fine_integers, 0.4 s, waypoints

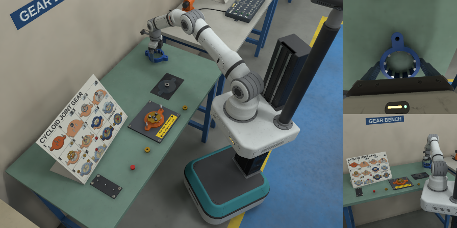R 219 -685 20, 0 0 -100, -73 -68 0, 105. Base. Camera 728 656 1199, -26 -57 -78, -91 42 0
21862,-68490,1979,28772,-12596,-36,10484,0,0,0

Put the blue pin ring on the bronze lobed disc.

21904,-68406,2459,28773,-12600,-34,9387,4,-1,-1
